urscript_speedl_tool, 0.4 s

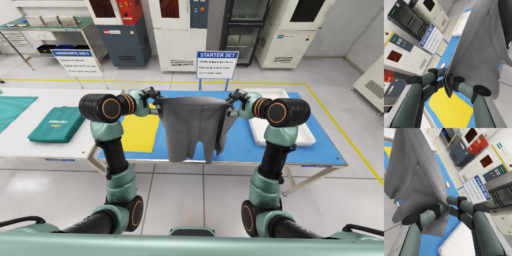R 146 377 427, -36 53 76, 42 -64 65, 0, tips 0 -10 143, 12 5 143, -12 6 144. L -127 372 431, 40 54 74, 38 63 -67, 0, tips 0 5 142, 12 -8 145, -12 -7 145. Base. Head 1 51. Camera 898, 0 78 62, 100 0 0

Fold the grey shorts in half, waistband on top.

speedl(in_tool([0.000, 0.001, 0.001, 0.00, 0.00, 0.00]), a=5) # right
rq_move(255) # right
set_thumb([0.000, 0.000, 0.000]) # right
set_index([0.000, 0.000, 0.000]) # right
set_middle([0.000, 0.000, 0.000]) # right
speedl(in_tool([0.000, -0.001, 0.001, 0.00, 0.00, 0.00]), a=5) # left
rq_move(255) # left
set_thumb([0.000, 0.000, 0.000]) # left
set_index([0.000, 0.000, 0.000]) # left
set_middle([0.000, 0.000, 0.000]) # left
set_base([-0.169, -0.102, -0.007])
set_head([0.00, 0.00])
